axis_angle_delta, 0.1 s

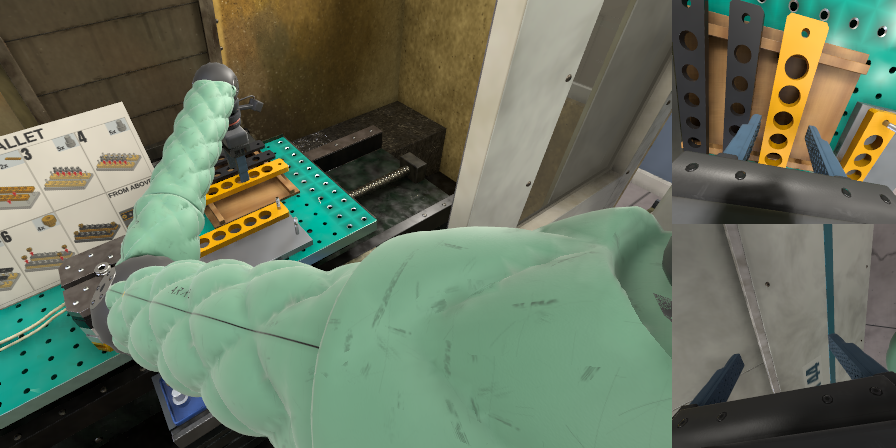R 240 -276 724, 81 8 -58, -57 -10 -81, 110. L 930 220 1015, 0 0 -100, -100 -8 0, 58. Base. Camera 135 370 1568, 64 -32 -70, -49 -87 -4

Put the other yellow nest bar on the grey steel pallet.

right position: 0.0 0.0 0.0
left position: 0.1 0.0 -1.3
base: 0.0 0.0 0.0
